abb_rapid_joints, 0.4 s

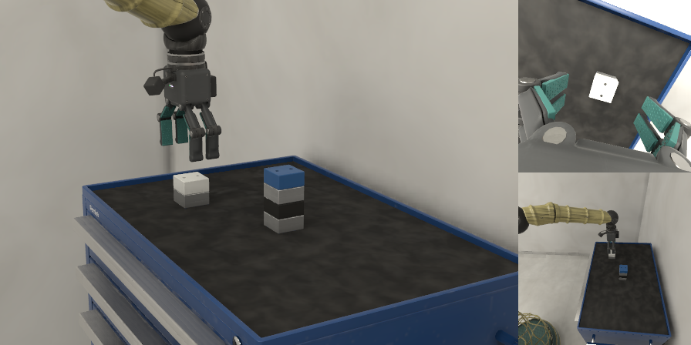R joints 128 -13 -19 64 25 -68 33, 947 -195 94, 0 -1 -100, 70 72 0, 112. Torso joints 598. Camera -326 -691 456, 92 27 -28, 28 -96 0
MoveAbsJ [127.7,-13.1,-19.4,63.8,24.7,-68.3,32.7], vmax, fine, tool0;
g_MoveTo 111.6;
Set_torso [598.4];

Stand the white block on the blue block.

MoveAbsJ [125.6,-13.0,-18.9,65.4,25.0,-64.7,32.6], vmax, fine, tool0;
g_MoveTo 95.6;
